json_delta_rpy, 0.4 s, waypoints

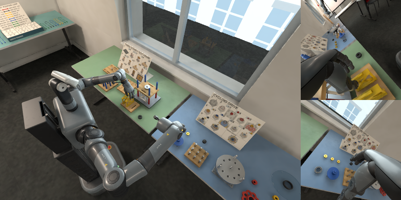R 539 -360 305, 0 0 -100, 100 0 0, 96, tips 17 -13 122, 29 106 123, 6 107 125, -18 107 121. L 480 188 138, 0 0 -100, -29 96 0, 32, tips 17 -22 124, 26 -71 124, 6 -71 124, -13 -40 67. Base. Camera 140 -670 1207, 35 52 -78, 85 -52 3

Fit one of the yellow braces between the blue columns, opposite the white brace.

{"right": {"position": {"x": 0.1, "y": 0.0, "z": 0.0}}, "left": {"position": {"x": 2.4, "y": 1.1, "z": -29.1}, "rotation": {"roll": 0.7, "pitch": -0.1, "yaw": 0.0}, "grip": 0.21, "thumb": {"thumb_x": 0.1, "thumb_y": -7.2, "thumb_z": 0.0}, "index": {"index_x": -0.2, "index_y": 5.6, "index_z": 0.0}, "middle": {"middle_x": 0.0, "middle_y": 6.8, "middle_z": 0.0}, "ring": {"ring_x": -0.2, "ring_y": -0.1, "ring_z": -0.7}}}
